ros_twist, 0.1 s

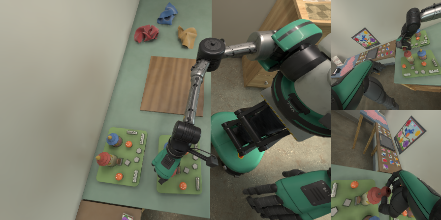R 655 15 191, -1 -1 -100, 87 49 -1, 15, tips 17 25 107, 18 67 108, 6 45 63, -10 42 56, -22 42 51. L 439 153 361, 0 0 -100, -100 0 0, 96, tips 15 12 123, 21 -106 124, 4 -106 125, -13 -107 122, -28 -104 102. Base. Camera 655 30 797, -12 -37 -92, -92 39 -3

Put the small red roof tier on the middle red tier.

right_twist: {linear: {x: 0.000, y: 0.005, z: -0.003}, angular: {x: 0.03, y: 0.02, z: 0.02}}
right_gripper: {position: 0.000}
right_thumb: {thumb_x: 0.000, thumb_y: 0.000, thumb_z: 0.000}
right_index: {index_x: 0.000, index_y: 0.000, index_z: 0.000}
right_middle: {middle_x: 0.000, middle_y: 0.000, middle_z: 0.000}
right_ring: {ring_x: 0.000, ring_y: 0.000, ring_z: 0.000}
right_little: {little_x: 0.000, little_y: 0.000, little_z: 0.000}
left_twist: {linear: {x: 0.000, y: 0.000, z: 0.000}, angular: {x: 0.00, y: 0.00, z: 0.00}}
left_gripper: {position: 0.096}
left_thumb: {thumb_x: 0.000, thumb_y: 0.000, thumb_z: 0.000}
left_index: {index_x: 0.000, index_y: 0.000, index_z: 0.000}
left_middle: {middle_x: 0.000, middle_y: 0.000, middle_z: 0.000}
left_ring: {ring_x: 0.000, ring_y: 0.000, ring_z: 0.000}
left_little: {little_x: 0.000, little_y: 0.000, little_z: 0.000}
cmd_vel: {linear: {x: 0.000, y: 0.000}, angular: {z: 0.00}}
